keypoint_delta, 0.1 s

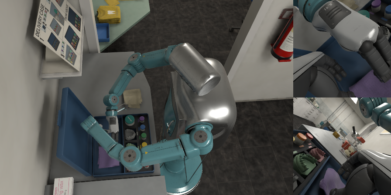R -124 1374 598, -1 91 -42, 11 -42 -90, 36, tips 15 21 124, 21 73 125, 4 72 125. L -203 1375 592, 9 90 -42, 6 -42 -90, 36, tips 15 -21 124, 21 -72 125, 4 -72 125. Base. Camera 1454, 3 84 54, 100 -4 0

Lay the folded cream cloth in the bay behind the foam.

R500490505500502504502498496t500500500i500500500m500500500 L499491505501498495500502503t500500500i500500500m500500500 B500500500
